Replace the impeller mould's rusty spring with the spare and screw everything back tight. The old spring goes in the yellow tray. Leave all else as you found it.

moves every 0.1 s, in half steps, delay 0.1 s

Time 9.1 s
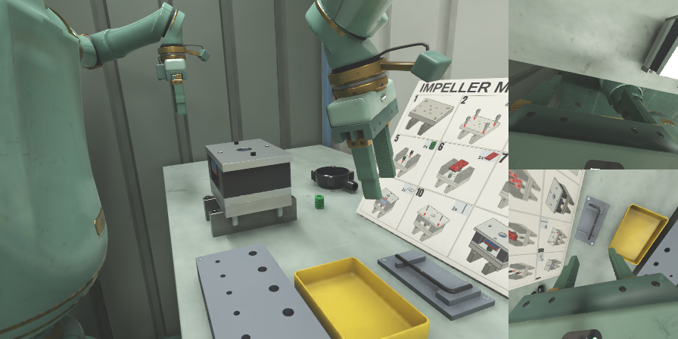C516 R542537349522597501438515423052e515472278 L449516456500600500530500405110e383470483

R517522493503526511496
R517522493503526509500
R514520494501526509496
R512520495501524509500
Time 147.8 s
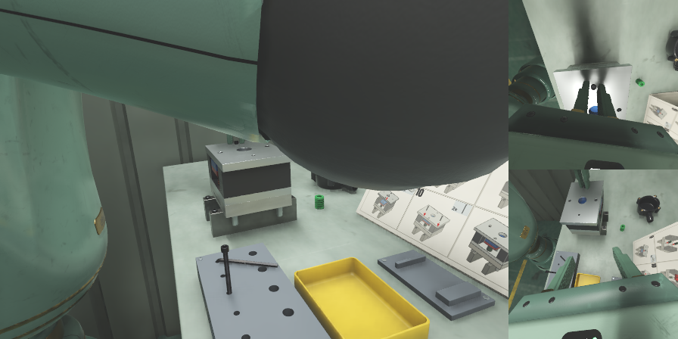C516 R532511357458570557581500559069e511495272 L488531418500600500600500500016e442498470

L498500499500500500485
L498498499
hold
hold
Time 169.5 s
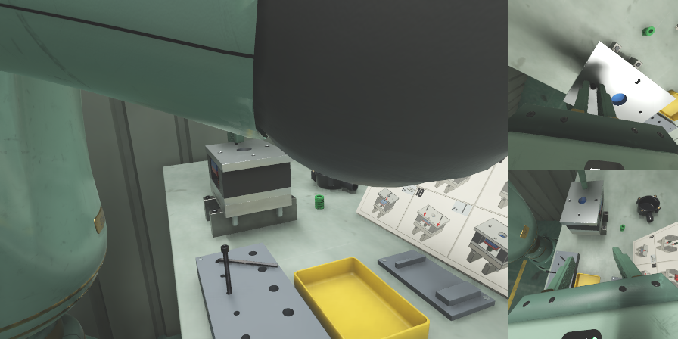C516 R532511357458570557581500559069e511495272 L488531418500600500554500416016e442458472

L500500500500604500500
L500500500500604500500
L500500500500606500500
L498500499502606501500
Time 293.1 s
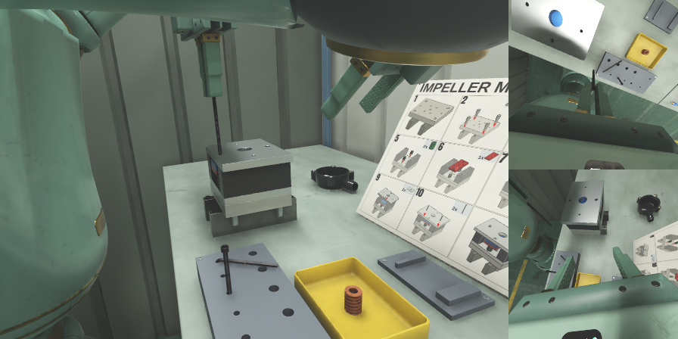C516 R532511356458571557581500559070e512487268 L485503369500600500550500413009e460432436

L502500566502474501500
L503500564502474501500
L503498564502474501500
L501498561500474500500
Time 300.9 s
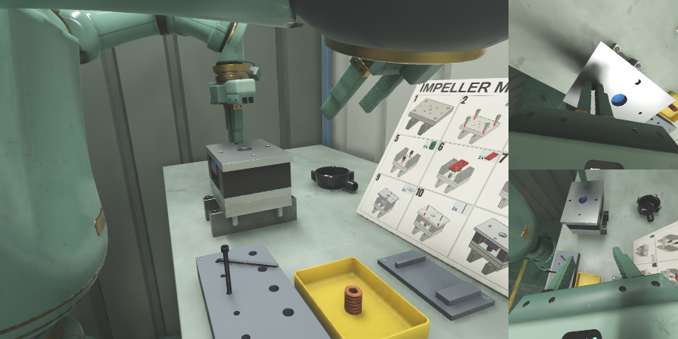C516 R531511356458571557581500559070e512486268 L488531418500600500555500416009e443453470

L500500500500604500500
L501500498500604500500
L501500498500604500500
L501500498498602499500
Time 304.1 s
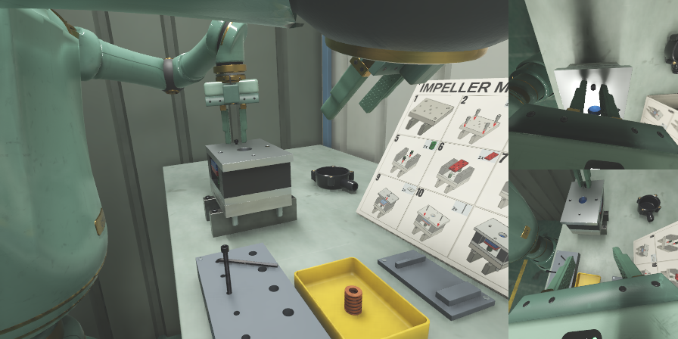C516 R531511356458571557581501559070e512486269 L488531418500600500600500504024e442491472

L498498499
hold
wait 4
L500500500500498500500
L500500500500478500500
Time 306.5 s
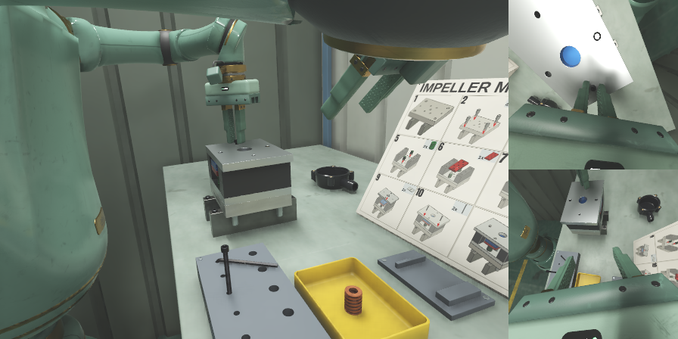C516 R531511356458571557581501559070e512486269 L488531418500600500408500540016e442472474

L500498500500398500500
L498498499500398500500
L498500499500396500500
L498500499500396500500
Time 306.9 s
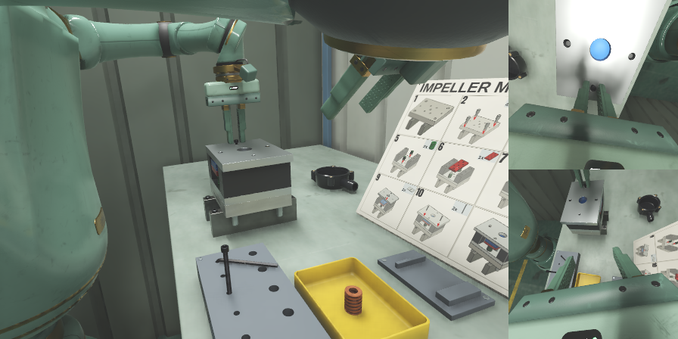C516 R531511356458571557581501559070e512486269 L488531418500600500407500464016e442467474

L500498500499398502500
L501498498499398502500
L498498499500398500500
L498498499501396498500
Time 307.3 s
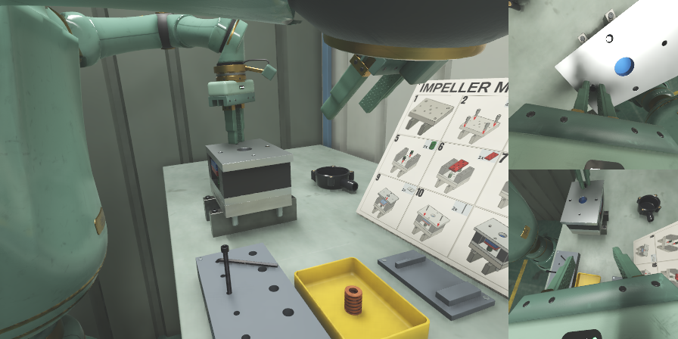C516 R531511356458571557581501559070e512486269 L488531418500600500460500409016e443461472

L498500499500396500500
L498500499500398500500
L500498500500398500500
L500498500500398500500
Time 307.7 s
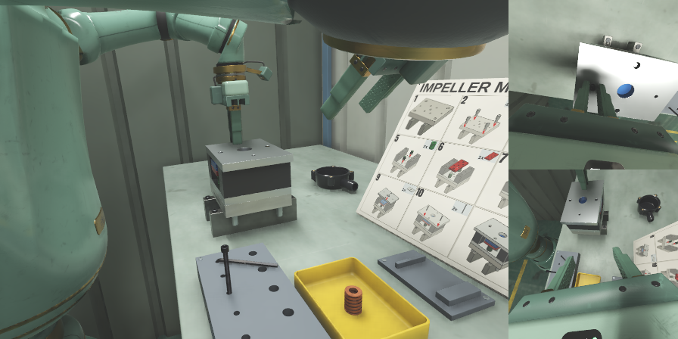C516 R531511356458571557581501559070e512486269 L488531418500600500536500407016e443455471

L498498499500400500500
L498498499500418500500
L497500501500442500500
L497500501500470500500
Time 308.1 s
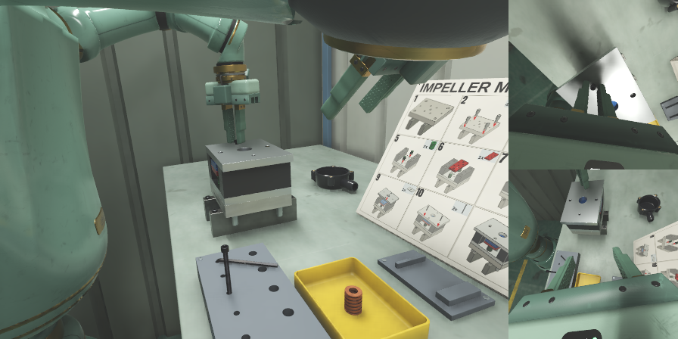C516 R531511356458571557581501559070e512486269 L488531418500600500591500459016e443449468

hold
hold
hold
L501498498500500500484
hold
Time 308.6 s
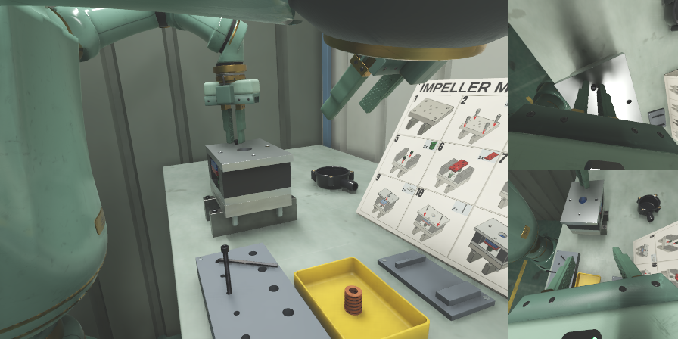C516 R531511356458571557581501559070e512486269 L488531418499600500594501466016e443449468

hold
hold
L500500500501512498500
L500500500501532498500
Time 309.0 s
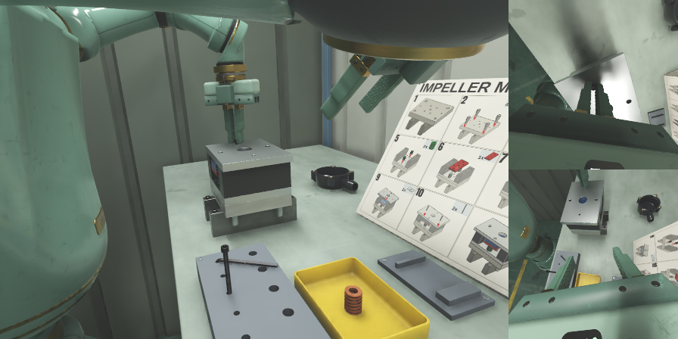C516 R531511356458571557581500559070e512486269 L488531418500600500594501465009e443449468

L500500500498560499500
L500500500498584499500
L501500498500598500500
L501500498500604500500
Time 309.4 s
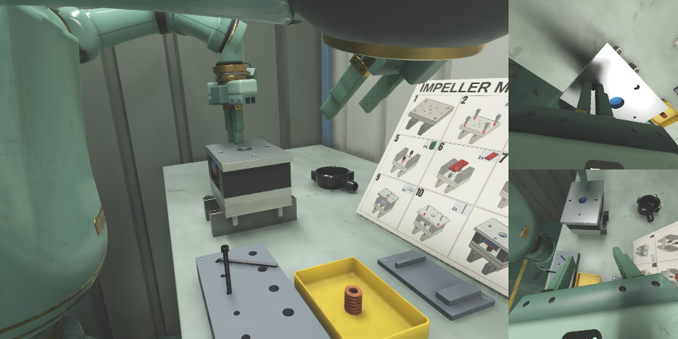C516 R531511356458571557581500559070e512486269 L488531418500600500565500424009e443452470

L501498498500604500500
L501498498500604500500
L501498498500604500500
L501500498498604499500
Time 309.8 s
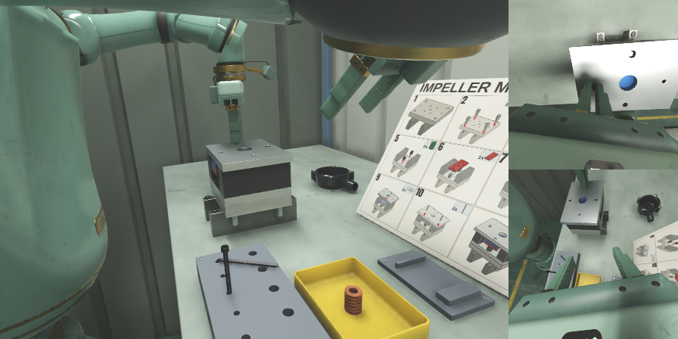C516 R531511356458571557581501559070e512486269 L488531418499600501482500402009e443459472

L501500498498604499500
L501500498498602499500
L501500498500604500500
L501500498501604498500
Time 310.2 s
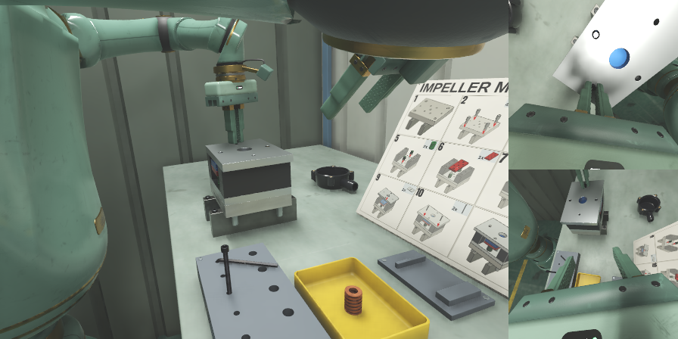C516 R531511356458571557581500559070e512486269 L488531418499600500424500435009e442464473

L501500498498604499500
L499500497498604499500
L499500497500604500500
L499500497500602500500
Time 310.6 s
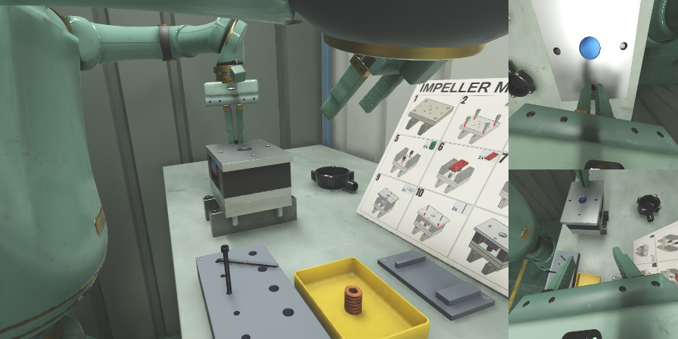C516 R532511356458571557581501559070e512486268 L488531418500600500402500518009e442471474

L499500497498604499500
L499500496498604499500
L499500497500604500500
L499500497500604500500
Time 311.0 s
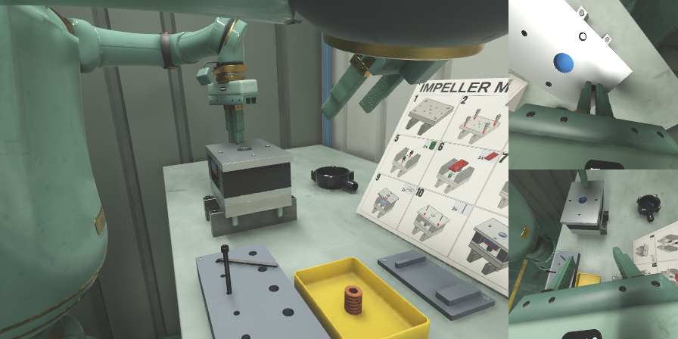C516 R531511356458571557581501559070e512486269 L488531418500600500435500576009e442475474

L499500497500604500500
L497500497498602499500
L497500497498602499500
L497500497500604500500
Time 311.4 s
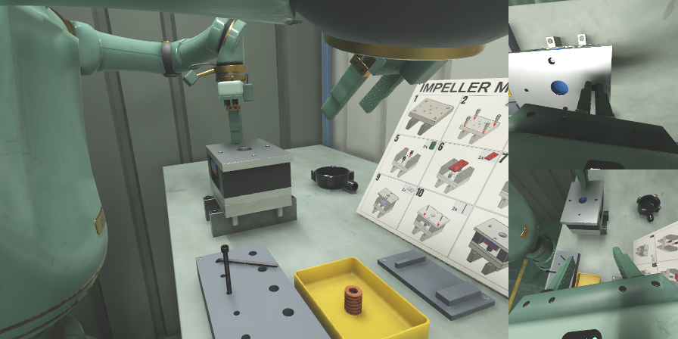C516 R532511356458571557581501559070e512486269 L488531418500600500508500600009e442480474

L499498497500604500500
L499498497499602502500
L499500497500602500500
L499500497498604499500
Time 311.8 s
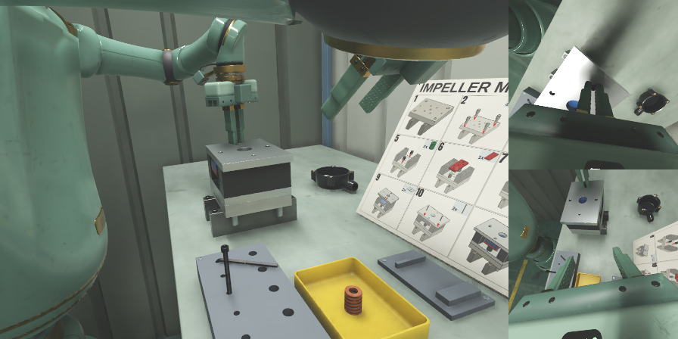C516 R531511356458571557581501559070e512486269 L488531418500600500582500557009e442487473

L499500497498592499500
L499500497500570500500
L499500497500544500500
L499500497500520500500
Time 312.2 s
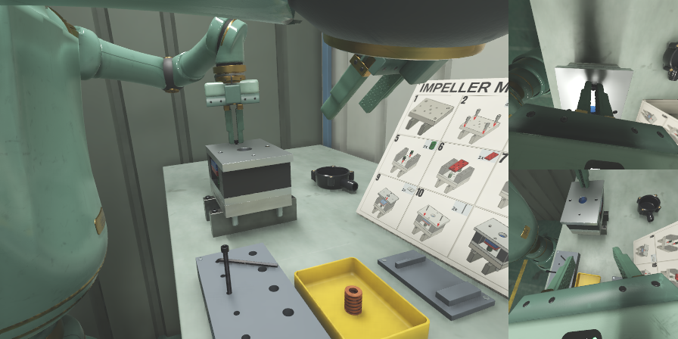C516 R531511356458571557581501559070e512486269 L488531418500600500600500509009e442490472

hold
hold
L499500497500498500515
L499500497500498500507
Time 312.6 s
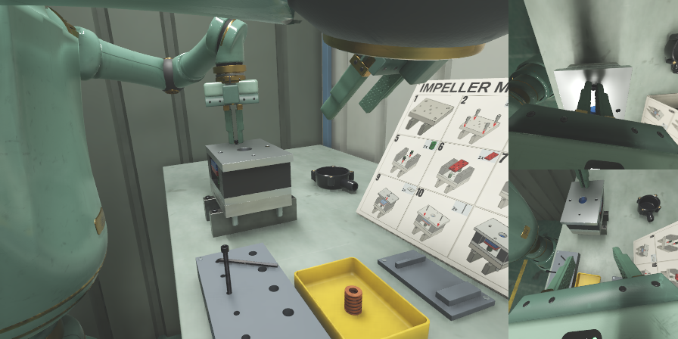C516 R531511356458571557581501559070e512486269 L488531418500600500600500503009e442491472

hold
hold
hold
hold
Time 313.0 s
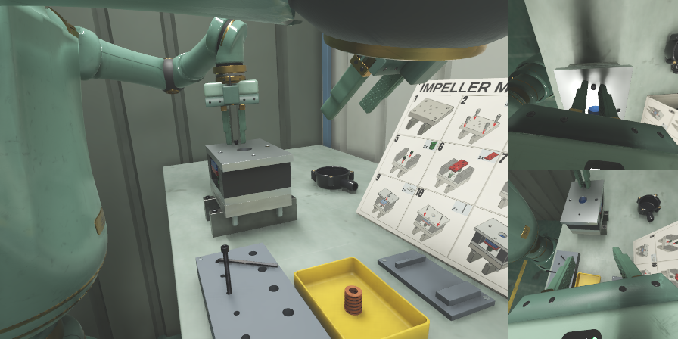C516 R531511356458571557581501559070e512486268 L488531418500600500600500504016e442491472

hold
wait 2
L499498502500496500500
L499498502500478500500
L498498499500456500500
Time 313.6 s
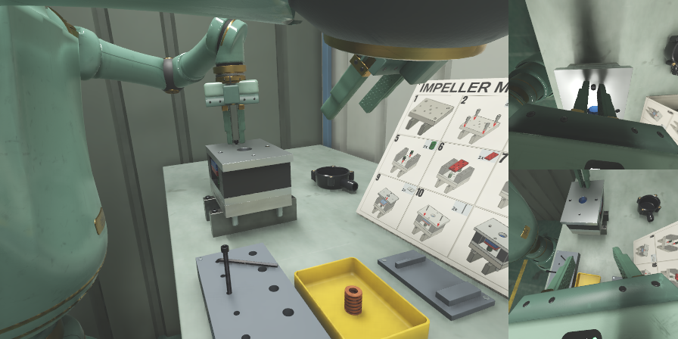C516 R531511356458571557581501559070e512486269 L488531418500600500600500507016e442491472

L498500499500428500500e499488504
L498500499500408500500
L500498500500400500500
L500498500500398500500
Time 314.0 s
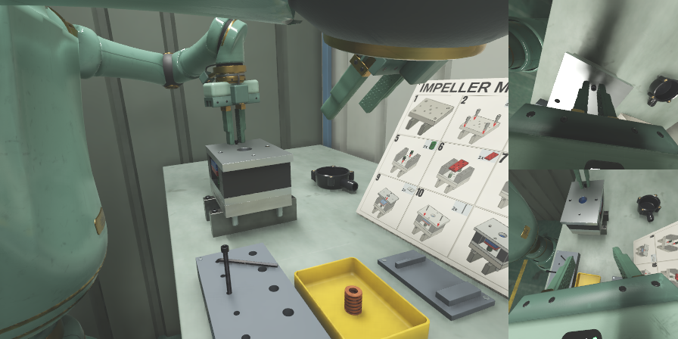C516 R531511356458571557581501559070e512486269 L488531418500600500579500561016e442488473

L498498499500396500500
L498500499500396500500
L498500499500398500500
L500498500501398498500
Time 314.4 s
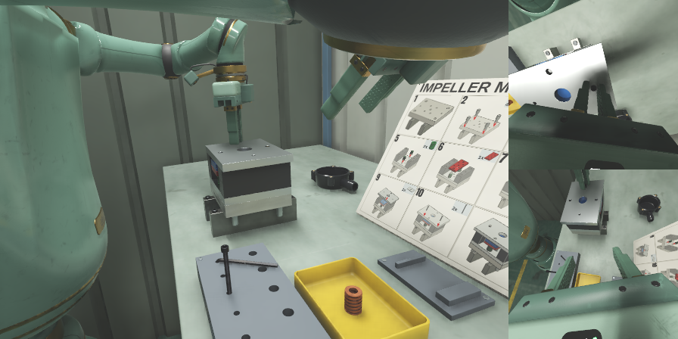C516 R531511356458571557581501559070e512486269 L488531418499600500513500599016e442481474

L500498500501396498500
L499498497500396500500
L499498497500398500500
L498498499500398500500
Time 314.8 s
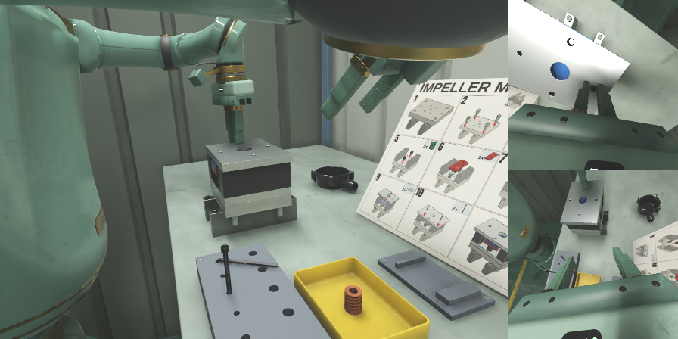C516 R531511356458571557581501559070e512486269 L488531418500600500438500579016e442476474

L498498499500398500500
L500498500500396500500
L500498500500396500500
L500498500500398500500
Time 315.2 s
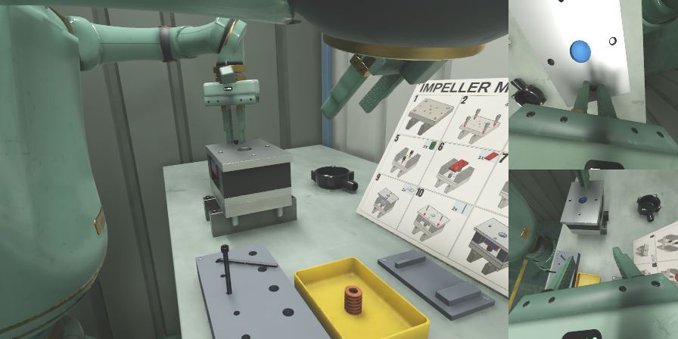C516 R531511356458571557581501559070e512486269 L488531418500600500400500502016e442469474

L500498500500398500500
L500498500500398500500
L498498499500398500500
L498500499500396500500
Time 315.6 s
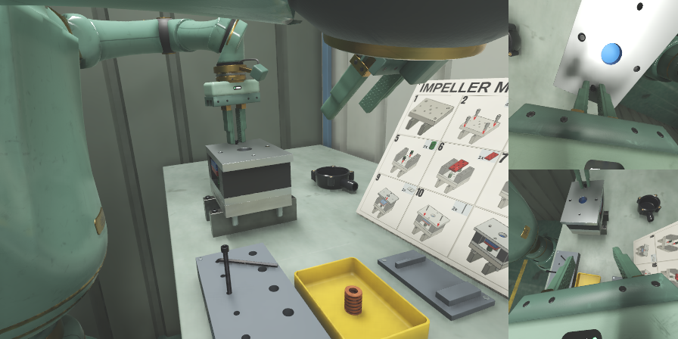C516 R531511356458571557581501559070e512486269 L488531418500600500421500439016e442465473

L498500499500396500500
L499498497500398500500
L498498499500398500500
L498498499500396500500
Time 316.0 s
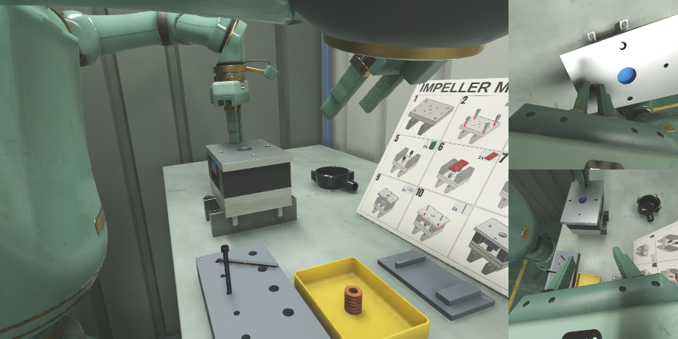C516 R531511356458571557581501559070e512486269 L488531418500600500488500401016e443459472

L500498500500398500500
L500500500500398500500
L500500500500396500500
L498498499500400500500
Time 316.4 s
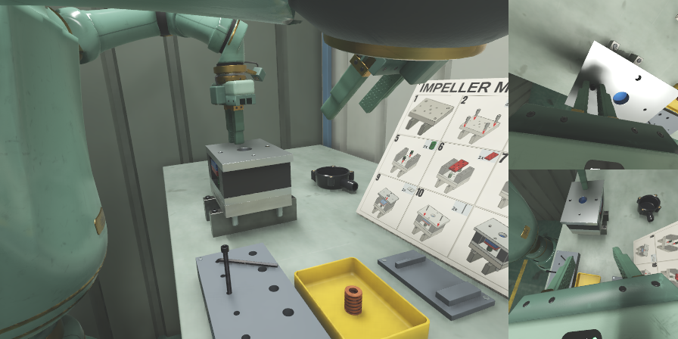C516 R531511356458571557581501559070e512486269 L488531418500600500562500421016e443454470

L498498499500420500500
L498498499501442498500
L498500499501470498500
L500498500500492500500
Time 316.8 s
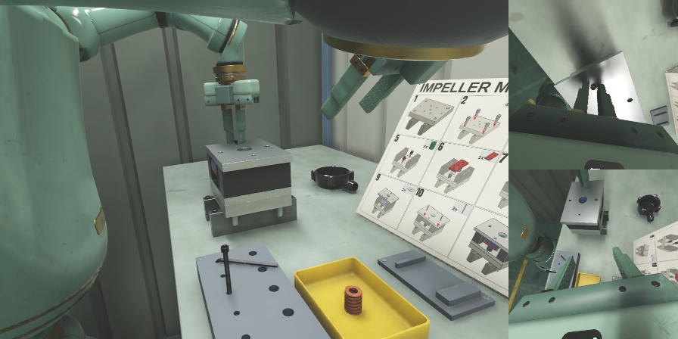C516 R531511356458571557581501559070e512486269 L488531418500600500594500466016e443448468

hold
L498500499500500500500
L498500499
L498500499500500500484
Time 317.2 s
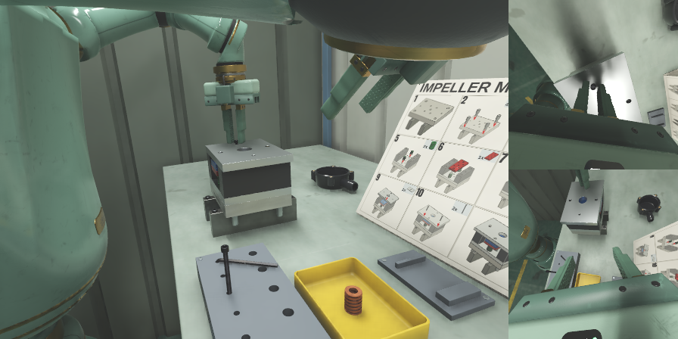C516 R531511356458571557581501559070e512486269 L488531418500600500594500466016e443448468

hold
L500498500
hold
L500498500500504500500
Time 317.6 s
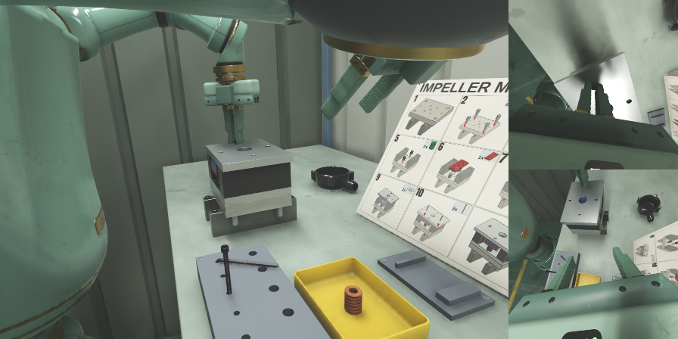C516 R531511356458571557581501559070e512486269 L488531418500600500594500466009e443448468

L500498500500522500500
L500498500500546500500
L500498500500572500500
L500498500500592500500
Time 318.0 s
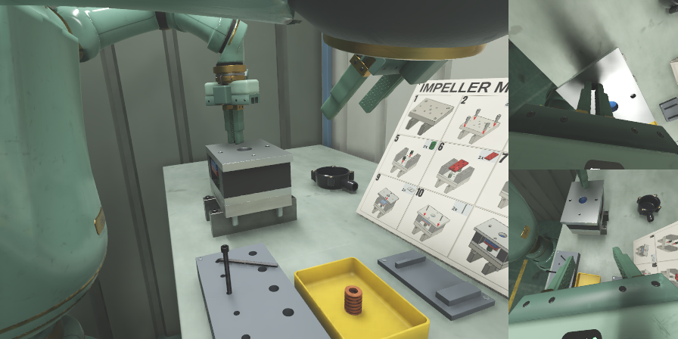C516 R531511356458571557581500559070e512486269 L488531418499600500583501444009e443450469

L500498500498602499500
L500498500498604499500
L501498498501602498500
L503498499501602498500
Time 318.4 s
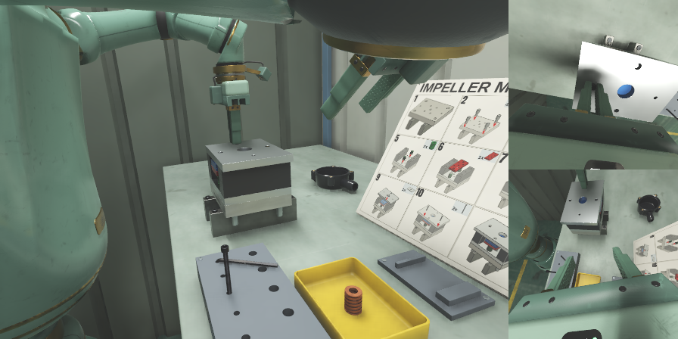C516 R531511356458571557581500559070e512486269 L488531418499600500521500402009e443456471

L503498499500604500500
L503498499498604499500
L503498497498602499500
L501498496500604500500
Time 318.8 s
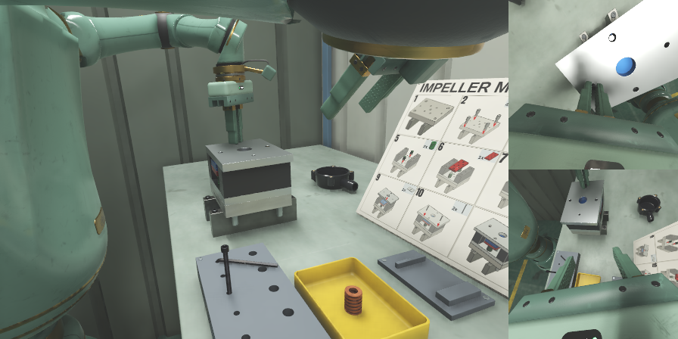C516 R531511356458571557581500559070e512486269 L488531419499600500438500421009e442463473

L501498496499604497500
L501498496498602499500
L501498496498604499500
L500498494498604499500
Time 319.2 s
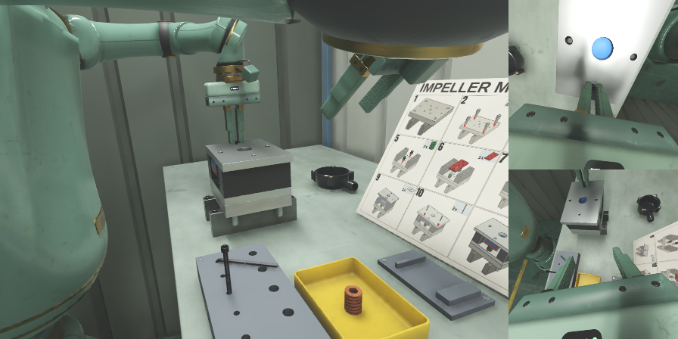C516 R531511356458571557581501559070e512486269 L488531419499600500402499479009e442467473

L500498494498602499500
L500498494498604499500
L499500496498604499500
L499500496498604499500
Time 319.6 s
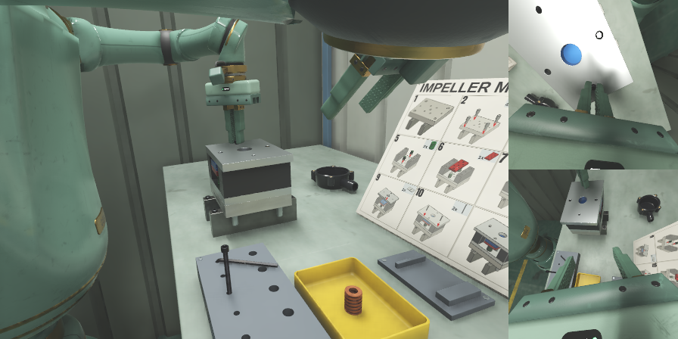C516 R531511357458571557581501559070e512486269 L488531418500600501416499554009e442472474

L497500495498604499500
L497500497498602499500
L497500497498602499500
L497500497500604500500
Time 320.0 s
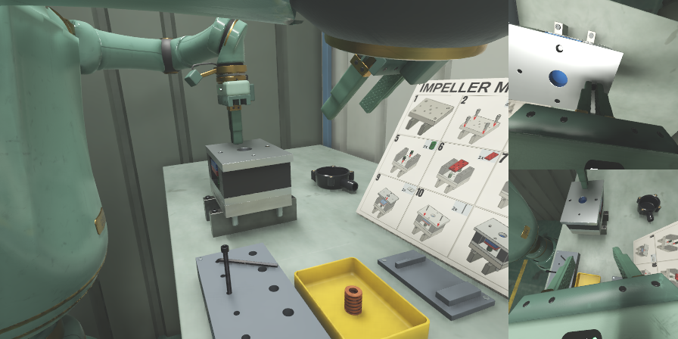C516 R532511356458571557581501559070e512486268 L488531418500600500489500599009e442479474

L497498497500604500500
L496498499499604502500
L496500499499602502500
L498500499500602500500
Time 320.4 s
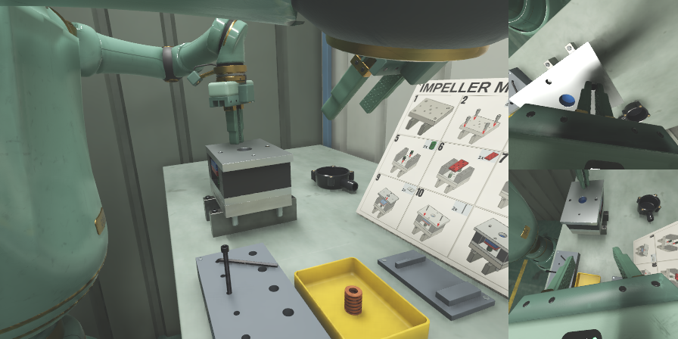C516 R532511356458571557581501559070e512486268 L488531418500600500555500584009e442483473

L498500499500604500500
L498500499500600500500
L498500499500580500500
L500500500500558500500
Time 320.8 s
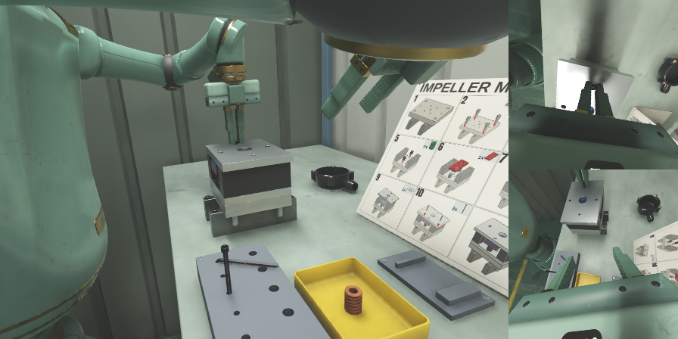C516 R531511356458571557581501559070e512486269 L488531418500600500597500524009e442489472

L500500500500532500500
hold
hold
L499500502500500500514
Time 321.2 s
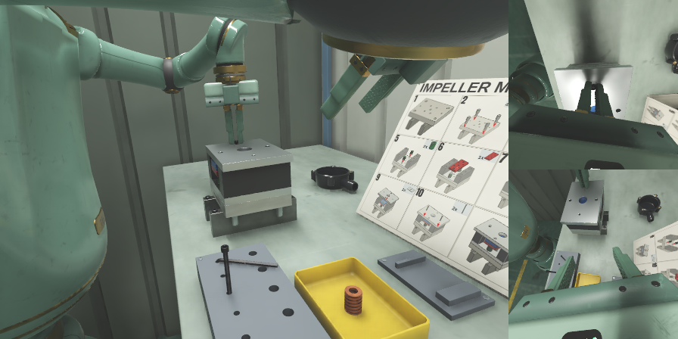C516 R531511356458571557581500559070e512486269 L488531418500600500600500504009e442491472

L499500502500500500507
hold
hold
hold
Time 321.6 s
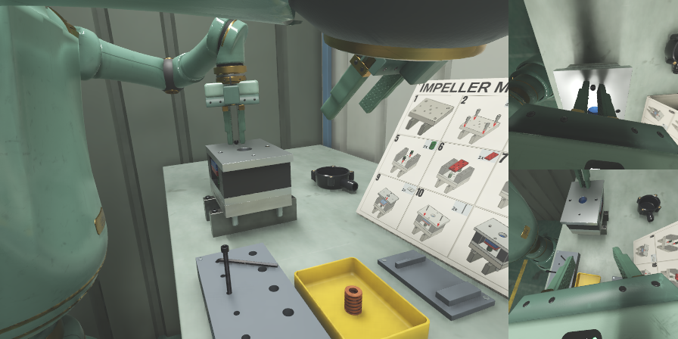C516 R531511356458571557581501559070e512486269 L488532418500600500600500504016e442491472

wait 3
L499498497500496500500
L499498497500478500500e502502501
L500498500500454500500
L500498500500428500500
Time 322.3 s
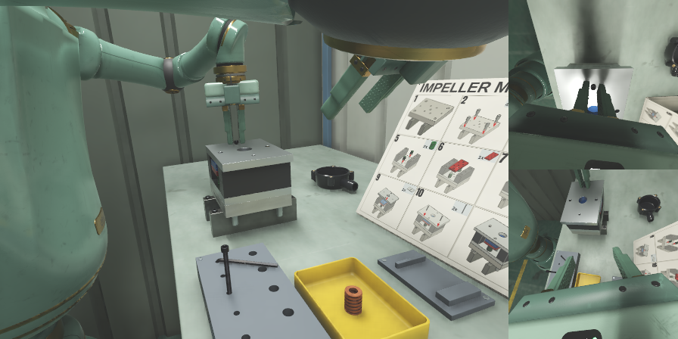C516 R531511356458571557581501559070e512487268 L488532418500600500599500516016e442491472

L499498502500408500500
L498498499500400500500
L498498499500396500500
L498498499500396500500
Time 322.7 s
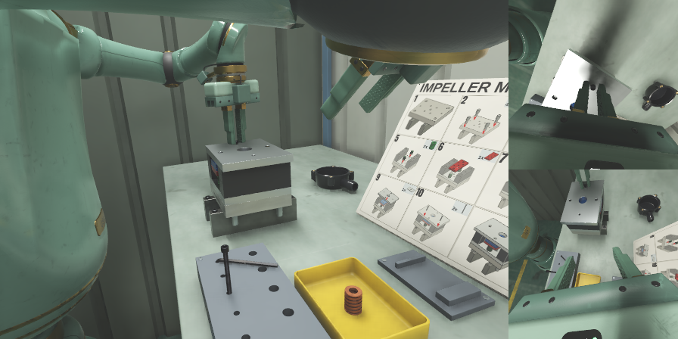C516 R531511356458571557581500559070e512487268 L488531418500600500566500575016e442484473

L498498499500398500500
L498500499500398500500
L498500499500398500500
L498498499500398500500
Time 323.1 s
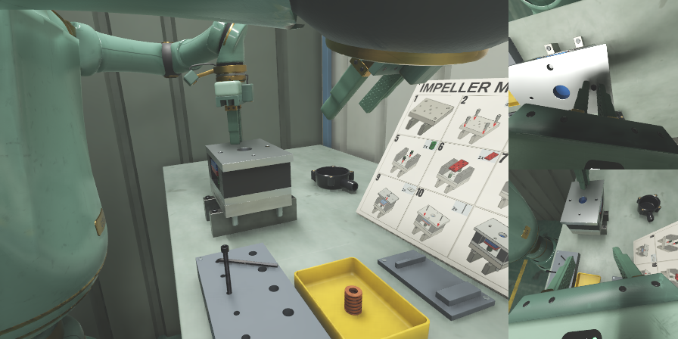C516 R531511356458571557581501559070e512487268 L488531418500600500503500600016e442480474

L498498499500396500500
L498500499500396500500
L500500500500398500500
L500498500500398500500
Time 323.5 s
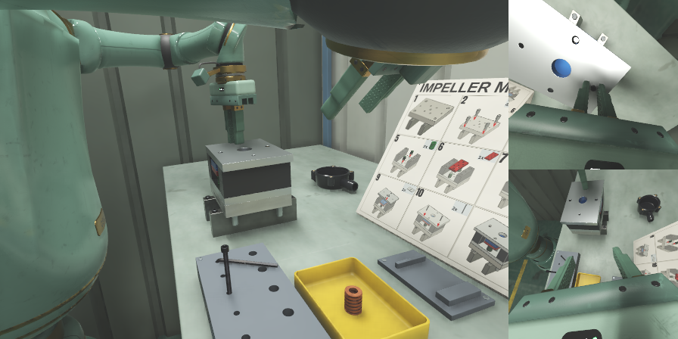C516 R531511356458571557581501559070e512487268 L488531418500600500431500572016e442474474

L501498498500398500500
L498498499500398500500
L500498500500398500500
L500498500500396500500
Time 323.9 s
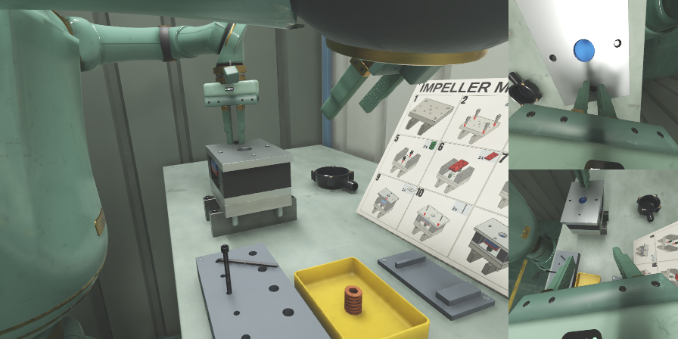C516 R531511356458571557581501559070e512487268 L488531418500600500400500503016e442469474

L498498499500396500500
L498498499500398500500
L500498500499398502500
L500498500499398502500
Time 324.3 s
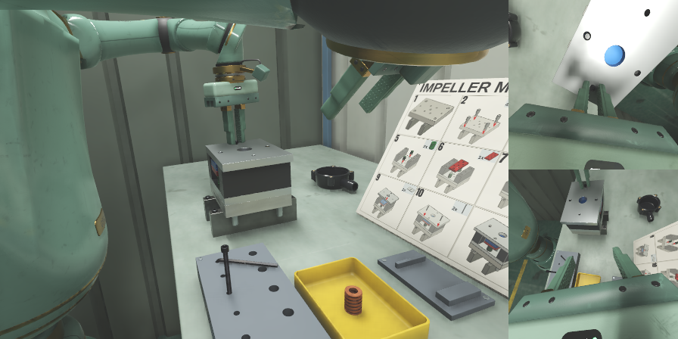C516 R531511356458571557581501559070e512487268 L488531418500600500435500424016e442462473

L499498497500396500500
L498500499500396500500
L500500500500398500500
L500498500500398500500
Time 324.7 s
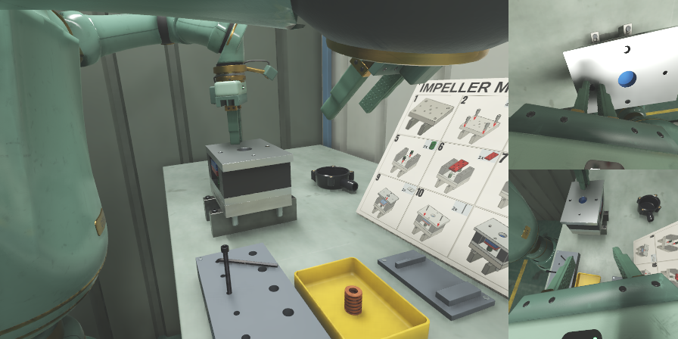C516 R531511356458571557581501559070e512487268 L488531418500600500498500400016e443458472

L498498499500398500500
L498498499500396500500
L498500499500400500500
L498500499500420500500
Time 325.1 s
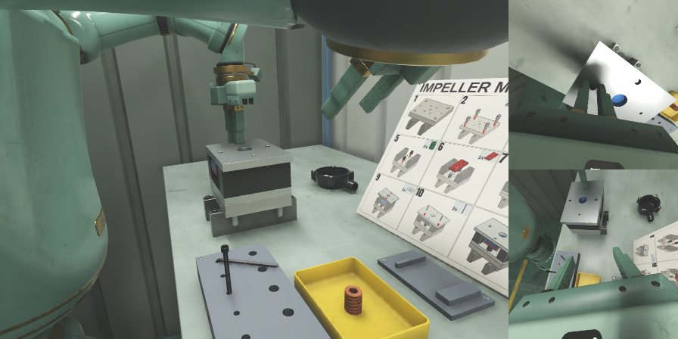C516 R531511356458571557581501559070e512487268 L488531418500600500569500428016e443452470

L498498499500442500500
L499498502500468500500
hold
L498500499
